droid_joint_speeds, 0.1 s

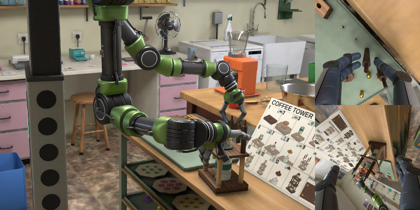R joints 71 -6 104 82 -88 133, 379 -442 226, 57 54 -62, -81 22 -55, 126, tips 0 -75 146, 12 74 147, -12 74 147. L joints -1 32 53 30 -55 130, 704 166 99, 0 0 -100, 76 -65 0, 29, tips 0 23 145, 12 -23 146, -12 -22 147. Torso joints 710. Base. Camera -198 -1606 725, 28 92 -27, 96 -29 2

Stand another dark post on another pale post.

[0.00, 0.00, 0.00, 0.00, 0.00, 0.00, 0.00, 0.000, 0.000, 0.000, 0.000, 0.000, 0.000, 0.000, 0.000, 0.000, 0.00, 0.00, 0.00, 0.00, 0.00, 0.00, 0.84, 0.000, -0.015, 0.000, 0.000, 0.012, 0.000, 0.000, 0.014, 0.000, 0.000, 0.000, 0.000, 0.00]
